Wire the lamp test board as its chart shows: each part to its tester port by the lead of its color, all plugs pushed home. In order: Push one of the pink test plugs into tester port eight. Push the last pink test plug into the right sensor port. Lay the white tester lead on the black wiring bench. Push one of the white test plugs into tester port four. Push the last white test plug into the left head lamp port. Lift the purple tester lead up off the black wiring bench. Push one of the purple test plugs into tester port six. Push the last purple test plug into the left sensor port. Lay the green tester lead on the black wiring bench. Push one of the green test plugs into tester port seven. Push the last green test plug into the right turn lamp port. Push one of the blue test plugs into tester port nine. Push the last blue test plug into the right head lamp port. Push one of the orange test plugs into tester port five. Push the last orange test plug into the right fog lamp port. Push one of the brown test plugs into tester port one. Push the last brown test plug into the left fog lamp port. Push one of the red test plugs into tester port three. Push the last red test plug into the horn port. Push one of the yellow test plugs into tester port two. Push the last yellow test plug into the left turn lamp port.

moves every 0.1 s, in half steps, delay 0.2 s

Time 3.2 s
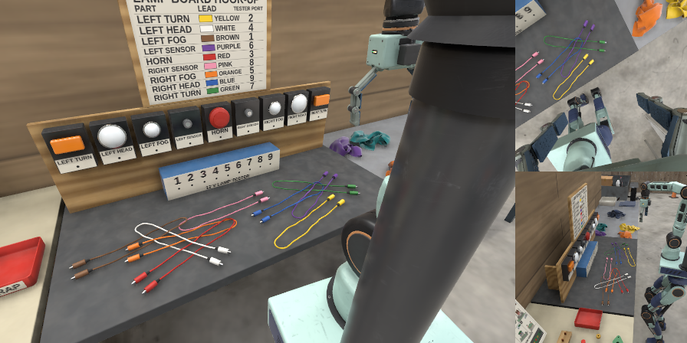C531 R571551397509600498599492515138e554478310

R450514541509532484500
R444518544509534486500
R438520544512534487500
R433522544516536487500
R426526540518536486500
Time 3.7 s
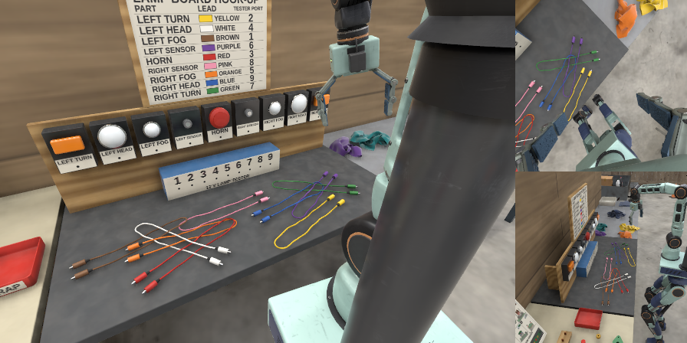C531 R558555408523597499596477484138e548478320

R421530540519536488500
R420532536520534492500
R417534529523532493500
R415534525524532495500
R416536521523530499500e471510529
